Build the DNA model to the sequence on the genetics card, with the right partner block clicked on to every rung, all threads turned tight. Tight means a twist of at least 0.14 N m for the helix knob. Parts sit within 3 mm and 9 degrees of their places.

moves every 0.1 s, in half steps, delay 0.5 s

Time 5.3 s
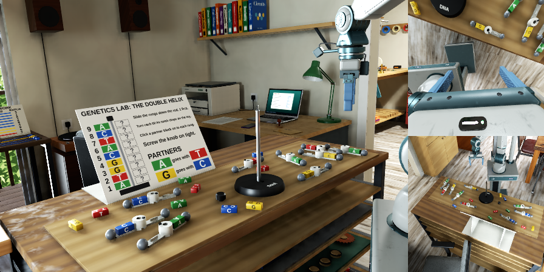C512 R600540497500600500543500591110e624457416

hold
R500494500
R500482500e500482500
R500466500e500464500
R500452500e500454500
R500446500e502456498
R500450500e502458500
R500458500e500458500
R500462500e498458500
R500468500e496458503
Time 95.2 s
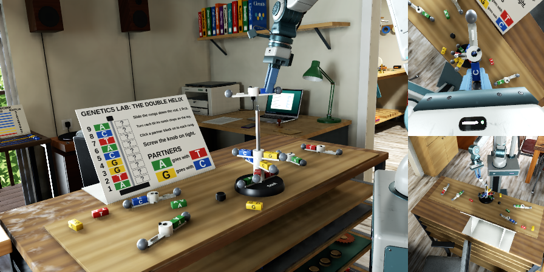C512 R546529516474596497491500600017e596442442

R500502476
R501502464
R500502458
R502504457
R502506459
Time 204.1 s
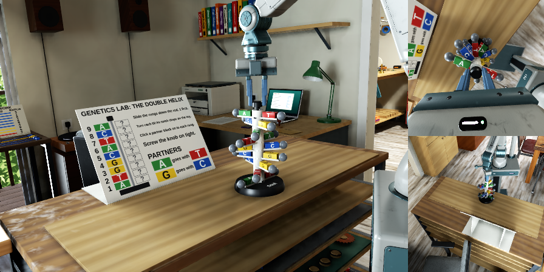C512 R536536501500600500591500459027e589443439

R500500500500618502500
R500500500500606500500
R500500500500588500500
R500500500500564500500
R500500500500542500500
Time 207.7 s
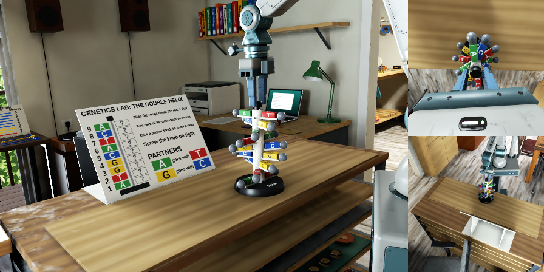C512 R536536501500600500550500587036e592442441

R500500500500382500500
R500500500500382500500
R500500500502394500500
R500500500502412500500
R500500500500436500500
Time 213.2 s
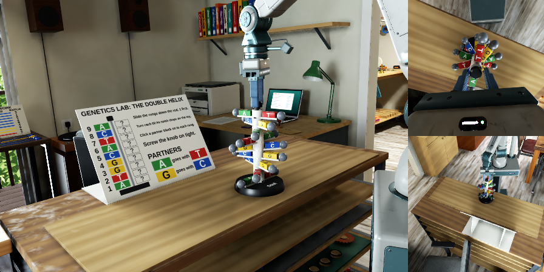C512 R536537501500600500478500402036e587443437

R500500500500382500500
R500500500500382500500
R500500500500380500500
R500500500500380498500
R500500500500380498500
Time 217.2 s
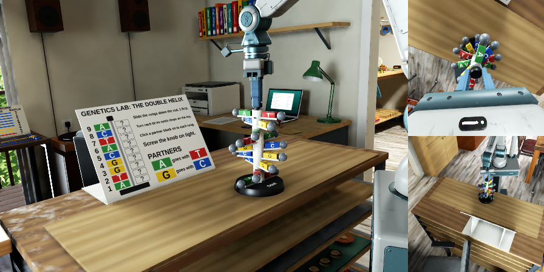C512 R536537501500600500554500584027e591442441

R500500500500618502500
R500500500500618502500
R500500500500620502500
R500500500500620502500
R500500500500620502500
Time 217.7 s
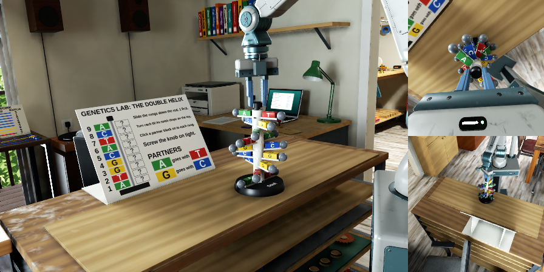C512 R536537501500600500600500491027e589443440

R500500500500620500500
R500500500500618500500
R500500500500606500500
R500500500500588502500
R500500500500564502500
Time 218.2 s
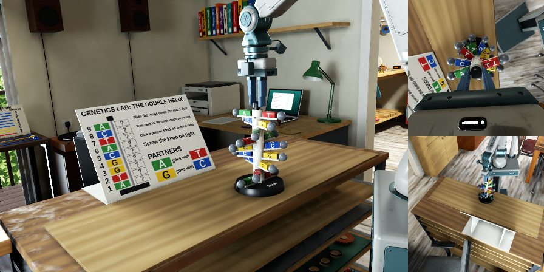C512 R536537501500600500538500407027e587443438

R500500500500542500500
R500500500498522500500
hold
R500500500500502500500
hold
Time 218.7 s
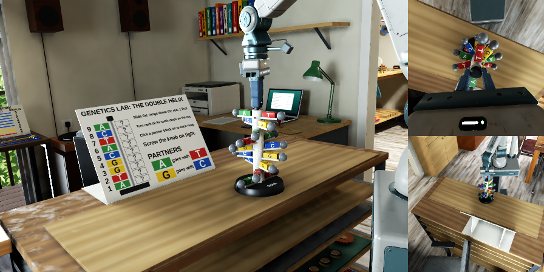C512 R536537501500600500448500415027e586443436

hold
R500500500500500500514
R500500500500500500509
hold
hold
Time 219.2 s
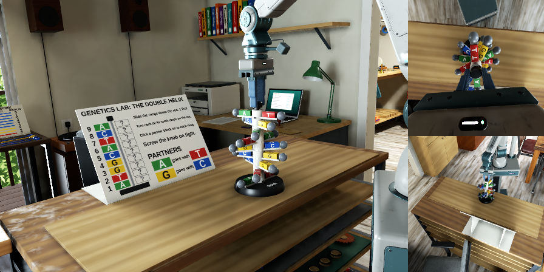C512 R536537501500600500436500423027e585443436

R500500500500498500500
R500500500500474500500
R500500500500442500500
R500500500500414500500
R500498500500394500500
R500498500500384500500
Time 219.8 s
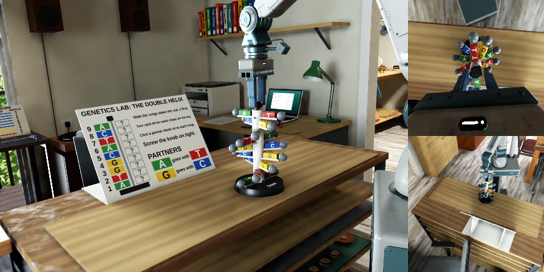C512 R536537501500600500436500423036e585443436

R500500500502380500500
R500500500502380500500
R500500500500380500500
R502500500500380498500
R500500500500382498500
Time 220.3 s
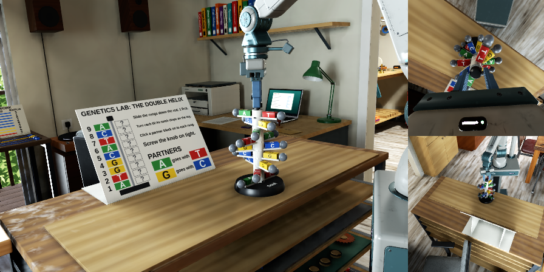C512 R536537501500600500499500400036e587443437

R500500500500382500500
R500500500500380500500
R500500500500380500500
R500500500502380498500
R500500500502382498500
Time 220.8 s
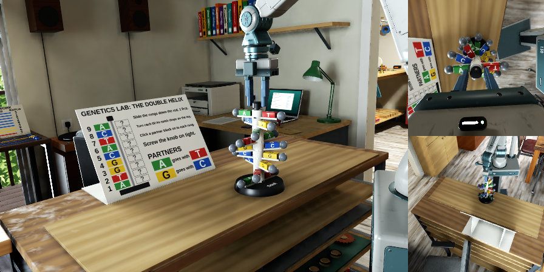C512 R536537501500600500589500454036e589443439

R500500500500382500500
R500500500500380500500
R500500500500380500500
R500500500500380498500
R500500500502382498500
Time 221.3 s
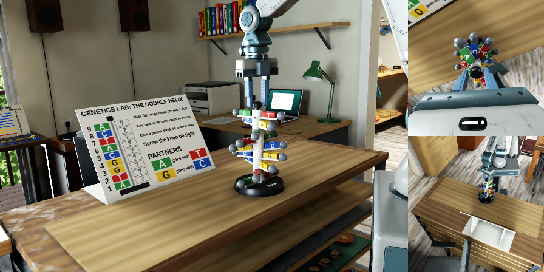C512 R536537501500600500582500557036e591443441

R500500500502382500500
R500498500500380500500
R502498500500380498500
R500500500500382498500
R500500500500394500500
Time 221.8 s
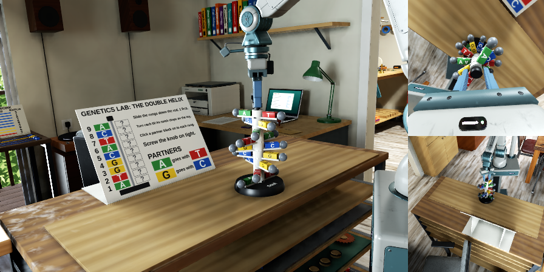C512 R536537501500600500487500599036e593442443

R500500500500412500500
R500500500500436500500
R500500500500458500464
R500500500500478500500
hold
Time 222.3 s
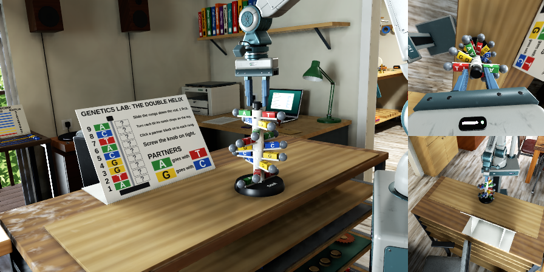C512 R536537501500600500406500535036e594442444

hold
R500500500500502500500
R500500500500526500500
R500500500500556500500
R500500500500586500500
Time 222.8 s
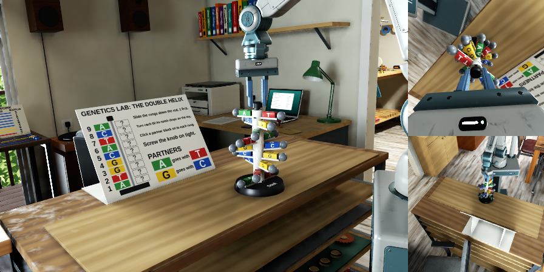C512 R536537501500600500400500492027e595443445

R500500500500608500500
R500500500500618502500
R500500500500618502500
R500500500500618502500
R500500500500620500500
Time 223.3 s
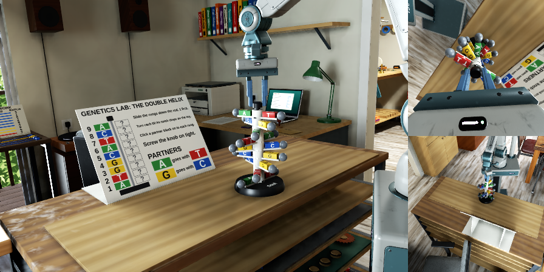C512 R536537501500600500402500520027e594443444

R500500500500620500500
R500500500500620502500
R500500500500620502500
R500500500500620502500
R500500500498620500500
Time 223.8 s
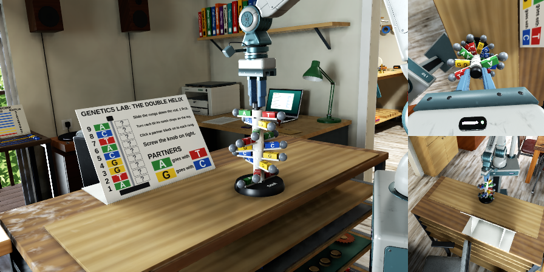C512 R536537501500600500470500595027e593443442

R500500500498618500500
R500500500500618502500
R500500500500620502500
R500500500500620502500
R500500500498620502500
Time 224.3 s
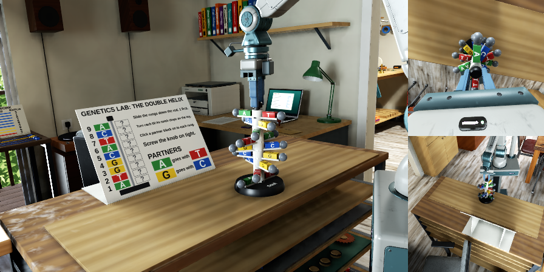C512 R536537501500600500571500570027e591443441

R500500500498620502500
R500500500500620502500
R500500500500618500500
R500500500500618500500
R500500500500620502500
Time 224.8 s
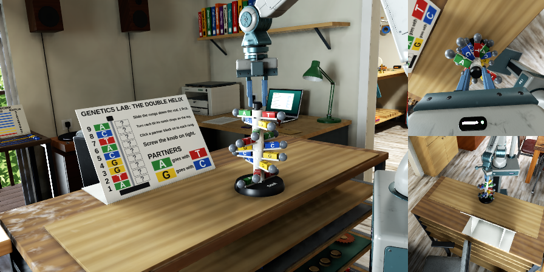C512 R536537501501600500595500470027e589443439

R500500500500620502500
R500500500500606500500
R500500500500588500500
R500500500500564500500
R500500500500542500500
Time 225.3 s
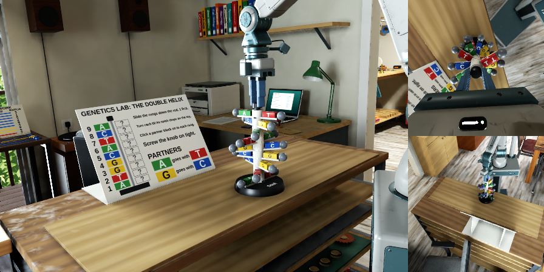C512 R536537501500600500506500400027e587443437

R500500500500522500500
hold
hold
R500500500500500500515
R500500500500500500509
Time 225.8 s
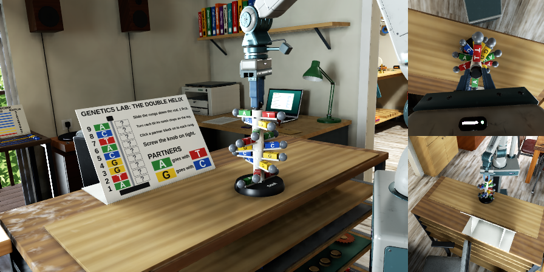C512 R536537501500600500441500419027e585443436

R500500500500498500500
R500500500500478500500
R500500500500452500500
R500500500500426500500
R500500500500408500500
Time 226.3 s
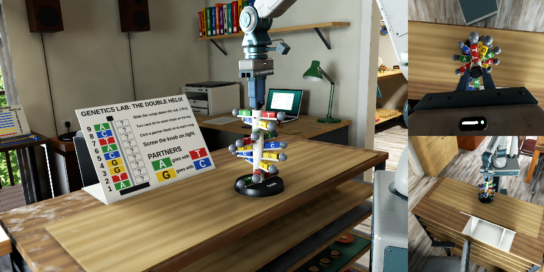C512 R536537501500600500436500423042e585443436

R500500500500398500500
R502500500500396500500
R502500500500398500500
R500500500500398500500
R500500500502396500500
